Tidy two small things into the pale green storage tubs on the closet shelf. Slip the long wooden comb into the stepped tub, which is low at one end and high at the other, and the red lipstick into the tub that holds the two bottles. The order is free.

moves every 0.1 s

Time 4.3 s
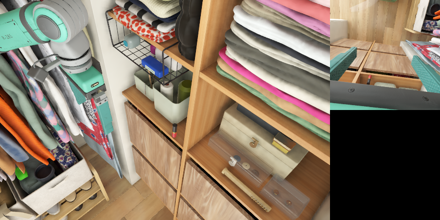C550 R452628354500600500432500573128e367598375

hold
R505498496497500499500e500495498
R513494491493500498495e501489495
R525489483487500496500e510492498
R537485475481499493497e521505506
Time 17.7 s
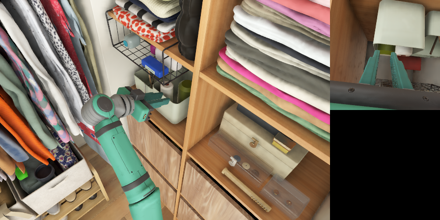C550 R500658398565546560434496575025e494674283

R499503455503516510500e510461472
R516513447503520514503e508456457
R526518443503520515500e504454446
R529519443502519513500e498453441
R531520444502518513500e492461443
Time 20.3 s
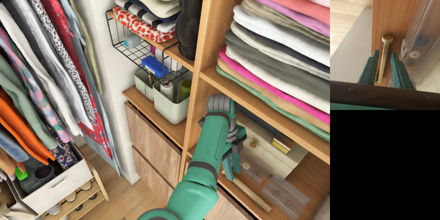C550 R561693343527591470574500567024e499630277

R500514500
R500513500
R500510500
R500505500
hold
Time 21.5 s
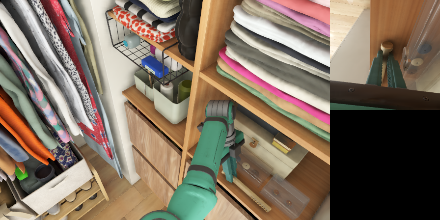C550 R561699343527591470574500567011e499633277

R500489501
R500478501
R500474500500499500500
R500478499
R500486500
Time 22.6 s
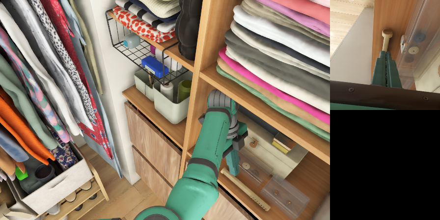C550 R561688343528591470574500568016e498627277

hold
hold
hold
R498504501502500502500
R496511503504500504497
R496517503504500504500
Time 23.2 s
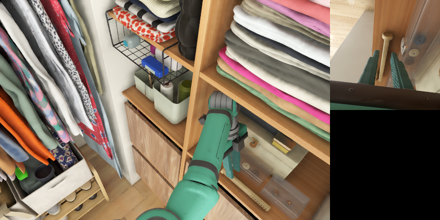C550 R560691343525593473574500568025e498628277

R498519502
R500517501
R500515501
R500510500
hold
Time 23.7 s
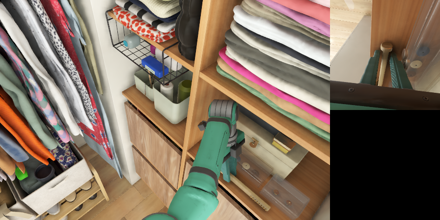C550 R559699344523594474574500568024e499633276

hold
R500500500500500500476
hold
hold
hold
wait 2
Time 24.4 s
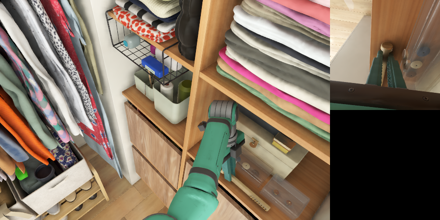C550 R559699344523594474573500568011e499633276

R500489500
R500478500501500500500
R500474500
R500479500
R500487501
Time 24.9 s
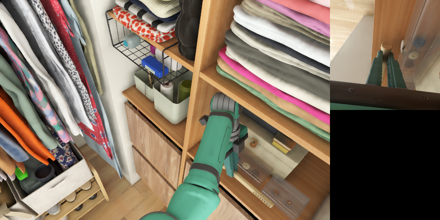C550 R559690344523594476573500568011e498628276

hold
hold
hold
R495499496504499496500
R490499493509497492500
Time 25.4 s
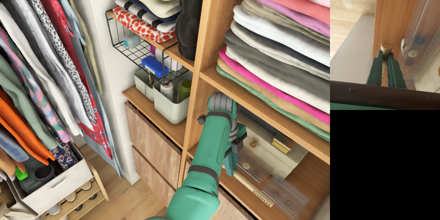C550 R559689344525594477573497568011e498627273

R482497491515496489500e492511437
R472497495520496488500
R462494501524497489500
R453492511527497491500
R447490522527497495500
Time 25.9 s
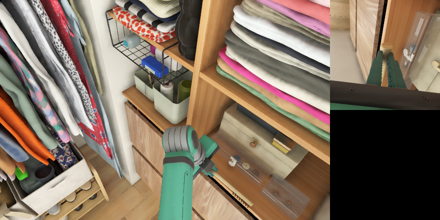C550 R539685343545587521563452561011e491637237

R445489530525497499500e486538472
R446488536523498502500e492538487
R447486539522498504500
R448485541521497506500
R449484542521497507500
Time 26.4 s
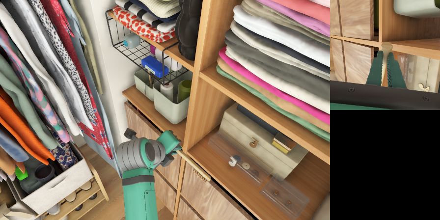C550 R509678362538573556565436540011e488655231

R450482543521497507500
R451480544520497507500
R453478544520497507500
R454477544521497506500
R455475544522497505500
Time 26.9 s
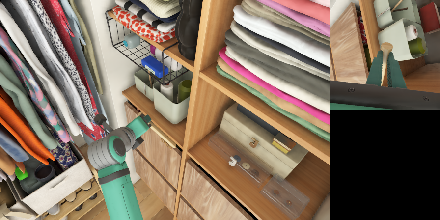C550 R482666385526551582573434518011e489673243

R456474544523497505500
R458473545524497504500
R460472547524497502500
R463473548526498501500
R467475546527498500500
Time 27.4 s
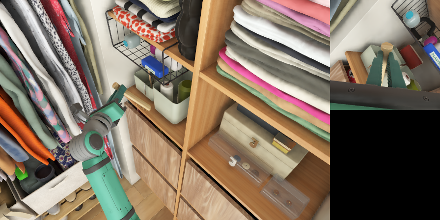C550 R459652410519512598578437493011e482700269

R477482533522499499500e458558539
R488489519515500499500e454553530
R494493512511500499500e443554530
R496495511510500498500e437551531
R496496511510500498500e439542528
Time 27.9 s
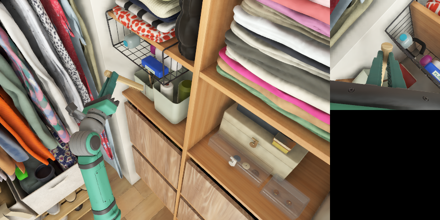C550 R453646419517486598577440478011e454728288

R496496510511501499500e445532522
R498498508512501498500e450526513
R500499505511501497500e459519506
R501500503507501499500
hold
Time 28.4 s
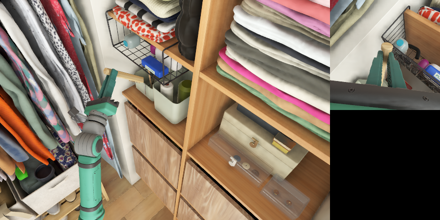C550 R453645422519470594575443467011e431740293

hold
R501500501
R508506505e498501500
R517512510501499500500e495502501
R522517513e494502502
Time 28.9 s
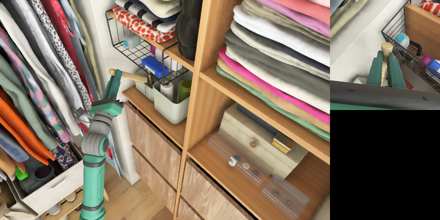C550 R457649425518469594576444467011e430741294

R523520514e497501501
R522520514e502499499
R521519513
R519519511
R517518510
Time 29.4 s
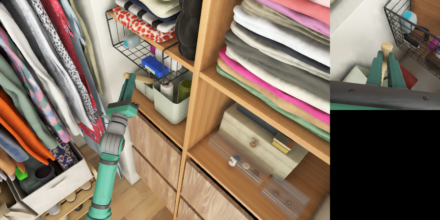C550 R468660433518469593576444467011e432740293

R515516509
R513515509
R512514508
R512513507
R510512506
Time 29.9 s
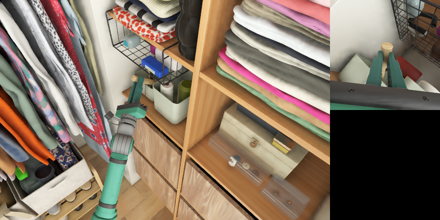C550 R475668437518469593576444467011e436739292

R509511506
R508510505499500500500
R506509504499500500519
R504505502
hold
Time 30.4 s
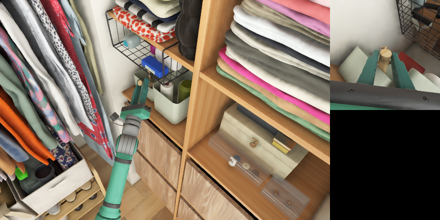C550 R478672439518470594576443467030e439737291

hold
hold
hold
R497504490
R494508479
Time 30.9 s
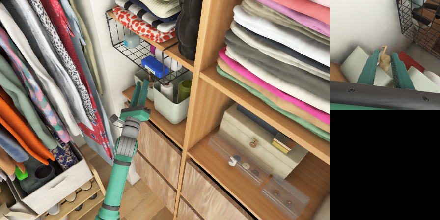C550 R478673436518470594576443467030e438738289

R489506471501500500500
R484502467501500500508e478511473
R479499463e468513476
R476497462500500500512e451517486
R476495470e449515498
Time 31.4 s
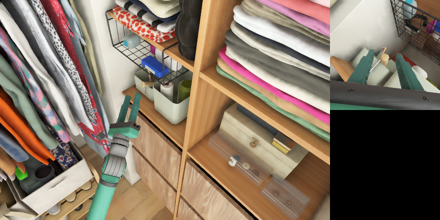C550 R468673417519469593575444466050e421745277

R481494479e458510504
R489496489e477505504
Re494501502
hold
hold
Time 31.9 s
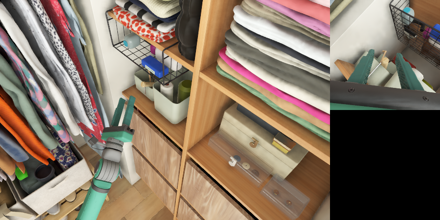C550 R464672413518469593575444467050e409748278

hold
hold
hold
hold
hold
